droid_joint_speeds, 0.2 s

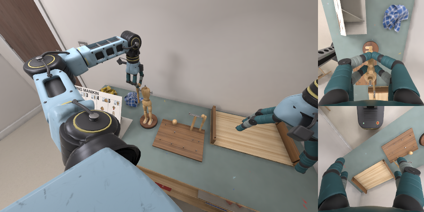R joints 93 11 -65 91 94 -116 -8, 411 7 435, 0 0 -100, 0 100 0, 112, tips 19 -66 131, 19 66 131, -19 66 131, -19 -66 131. L joints 66 102 -62 95 -88 95 25, 344 577 319, -3 5 -100, 86 51 0, 0, tips 19 7 128, 19 -4 127, -19 -13 131, -19 14 131. Torso joints 807. Base. Head 52 46. Camera 103 66 709, 43 55 -72, 78 -62 0

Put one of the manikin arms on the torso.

[0.00, 0.00, 0.00, 0.00, 0.00, 0.00, 0.00, 0.00, 0.000, 0.000, 0.000, 0.000, 0.000, 0.000, 0.000, 0.000, 0.000, 0.000, 0.000, 0.000, -0.01, 0.02, -0.02, 0.03, 0.01, -0.04, 0.01, 1.00, 0.000, 0.000, 0.000, 0.000, 0.000, 0.000, 0.000, 0.000, 0.000, 0.000, 0.000, 0.000, 0.000, 0.000, 0.000, 0.00, 0.00, 0.00]
